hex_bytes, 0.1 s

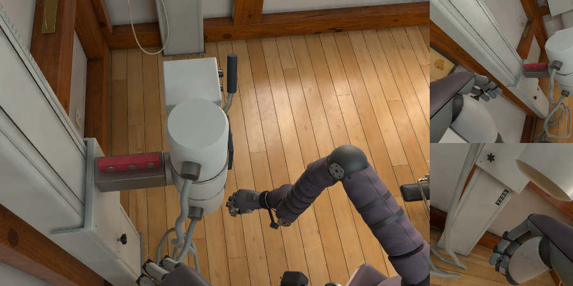R 88 1505 482, -30 95 0, -94 -30 16, 0, tips 14 47 136, 22 43 140, 4 46 140, -12 46 136, -27 49 121. L -22 652 74, 0 100 0, 78 0 -63, 114, tips 15 24 137, 21 -109 141, 4 -109 140, -13 -110 136, -28 -111 118. Camera 2114, 1 89 46, 100 -1 0

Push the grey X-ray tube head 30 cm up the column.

8148A98977187EF7FAFFE80D8797CE7F67B67D380A7DD7E8800800800800800800800800800800800800000800800800800800800800800800800800800800800800
